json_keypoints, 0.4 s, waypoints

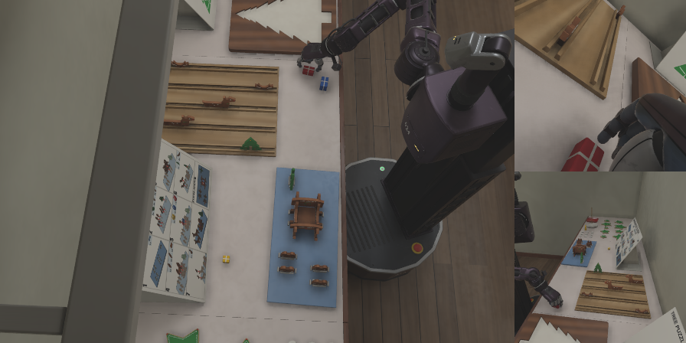R 238 -436 25, 0 0 -100, 84 -54 0, 32, tips 13 9 104, 12 70 105, 5 37 62, -8 33 56, -18 33 50. Base. Camera 705 425 1485, -12 -35 -93, -95 30 0
{"arm": {"points": [238.1, -436.0, 145.5, 216.4, -422.5, 25.4, 260.0, -450.4, 25.6], "thumb": [12.7, 8.8, 104.4], "index": [12.3, 70.0, 105.3], "middle": [5.2, 36.5, 62.3], "ring": [-8.4, 33.4, 55.8], "little": [-18.1, 32.9, 50.2]}, "base": [0.0, 0.0, 0.000]}

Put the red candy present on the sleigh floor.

{"arm": {"points": [237.9, -435.9, 144.6, 219.6, -424.6, 24.5, 256.3, -448.0, 24.6], "thumb": [12.7, 14.8, 104.4], "index": [12.3, 65.0, 105.3], "middle": [5.2, 36.4, 62.9], "ring": [-8.5, 33.5, 55.9], "little": [-17.9, 32.9, 50.0]}, "base": [0.1, 0.0, 0.000]}
